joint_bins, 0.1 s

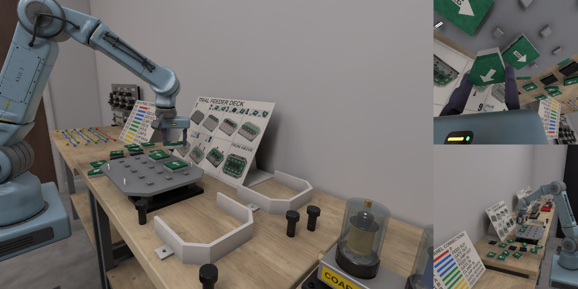R joints 30 20 5 105 -12 65 -103, 479 -188 126, 5 10 -99, -83 56 2, 54. Torso joints 429. Base. Camera 115 -850 315, 64 72 -26, 75 -66 2

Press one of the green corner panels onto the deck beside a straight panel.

141 132 131 123 125 134 94 158 128 128 128 128
